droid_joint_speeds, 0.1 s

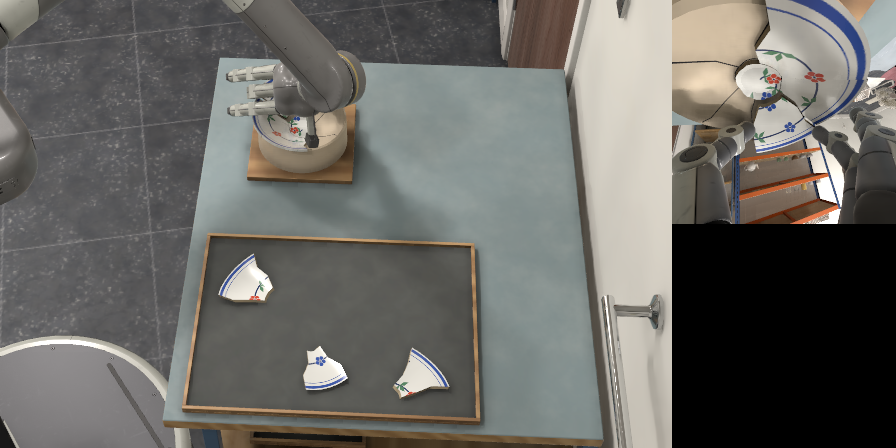R joints -17 78 -42 87 67 98 105, 650 58 896, 9 69 -72, -92 34 21, 78, tips 0 -51 176, 30 95 177, 0 49 178, -30 94 176. Torso joints 932. Base. Camera -72 -1169 2359, 34 50 -79, 83 -56 0

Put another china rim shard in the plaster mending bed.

[0.00, 0.01, 0.00, -0.02, 0.00, 0.00, 0.01, 0.59, 0.000, -0.044, 0.005, 0.000, 0.000, 0.000, 0.000, 0.084, 0.014, 0.000, 0.000, 0.000, 0.000, 0.000, 0.000, 0.00]
